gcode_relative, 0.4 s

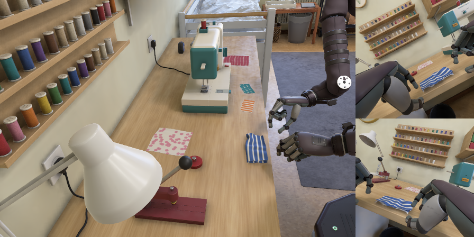R 528 -60 45, 48 47 -74, 84 0 54, 12, tips 15 22 140, 15 62 141, 6 35 80, -9 32 70, -22 32 63. L 514 98 44, 53 -22 -82, -84 0 -54, 11, tips 15 -23 140, 15 -62 141, 6 -35 80, -9 -32 70, -22 -32 62. Camera 677 841 674, 20 -81 -55, -98 -19 -8

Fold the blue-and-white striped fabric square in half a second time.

T1 G91 G1 X-13.8 Y1.2 Z-2.6 A-0.3 B1.6 C0.5 S11.3
T2 G91 G1 X0.5 Y0.9 Z-0.1 A-0.3 B0.1 C0.3 S10.6
